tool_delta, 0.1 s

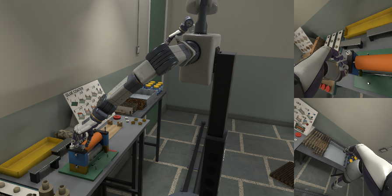R 209 185 1913, 0 100 0, -91 0 40, 96, tips 15 -12 123, 21 106 124, 4 106 125, -13 107 122, -28 104 102. L -269 541 976, -2 100 -1, 97 2 23, 12, tips 15 -33 124, 24 -60 125, 6 -60 125, -11 -43 56, -22 -41 51. Base. Camera 701, 1 30 95, 100 -4 0

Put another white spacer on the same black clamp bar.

R500500500 L500500506500500500488t500493498i499503499m500503499r500500500l500500500 B500500500
